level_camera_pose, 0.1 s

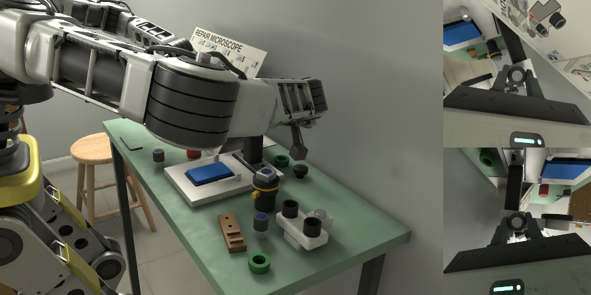R 76 324 793, -27 48 83, -84 31 -45, 35. L 25 326 890, 65 42 -64, 74 -53 40, 35. Base. Camera 484, 0 44 90, 100 1 0
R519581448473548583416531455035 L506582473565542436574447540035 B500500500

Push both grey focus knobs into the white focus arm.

R518581449473548583416531455000 L507582471565542436574447540025
